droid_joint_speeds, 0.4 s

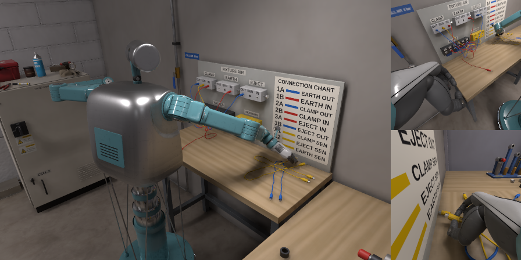R joints 61 49 -80 62 26 -83 172, 532 -583 23, 50 -39 -77, -62 -78 0, 3, tips 18 34 106, 18 58 109, 6 45 63. L joints 95 111 -92 126 120 -54 -12, 312 353 230, -18 -38 -91, -91 42 0, 8, tips 18 -30 107, 18 -63 108, 6 -43 74. Torso joints 318. Base. Camera -753 -905 790, 73 54 -41, 57 -82 -6

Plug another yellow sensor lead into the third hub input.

[-0.55, 0.19, 0.85, 0.99, -0.68, -0.53, -0.03, 1.00, 0.001, 0.008, -0.003, 0.002, -0.010, -0.006, 0.000, 0.000, 0.000, 0.00, -0.01, -0.01, -0.01, 0.00, 0.01, 0.00, 0.92, 0.000, 0.000, 0.000, 0.000, 0.000, 0.000, 0.000, 0.000, 0.000, 0.003, 0.000, 0.000, 0.000]
